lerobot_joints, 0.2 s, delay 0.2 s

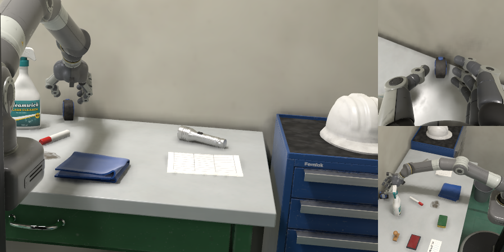R joints -5 62 -8 54 33 32 36, 967 86 103, 64 23 -73, 34 -94 0, 55, tips 0 -40 177, 30 38 178, 0 38 178, -30 38 178. Torso joints 807. Camera -930 -460 534, 96 6 -26, 8 -99 6
{"j1.pos": -5.4, "j2.pos": 61.8, "j3.pos": -7.9, "j4.pos": 54.3, "j5.pos": 32.7, "j6.pos": 31.8, "j7.pos": 35.9, "grip.pos": 36, "thumb_x.pos": 0.0, "thumb_y.pos": -40.2, "thumb_z.pos": 176.5, "index_x.pos": 30.3, "index_y.pos": 38.3, "index_z.pos": 178.2, "middle_x.pos": 0.0, "middle_y.pos": 38.1, "middle_z.pos": 178.4, "ring_x.pos": -30.3, "ring_y.pos": 38.1, "ring_z.pos": 178.3, "t1.pos": 806.8}

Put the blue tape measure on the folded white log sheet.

{"j1.pos": -5.1, "j2.pos": 65.4, "j3.pos": -7.4, "j4.pos": 50.9, "j5.pos": 32.7, "j6.pos": 31.6, "j7.pos": 35.6, "grip.pos": 31, "thumb_x.pos": 0.0, "thumb_y.pos": -35.2, "thumb_z.pos": 175.5, "index_x.pos": 30.3, "index_y.pos": 34.8, "index_z.pos": 177.7, "middle_x.pos": 0.0, "middle_y.pos": 34.6, "middle_z.pos": 177.9, "ring_x.pos": -30.3, "ring_y.pos": 34.6, "ring_z.pos": 177.8, "t1.pos": 806.7}
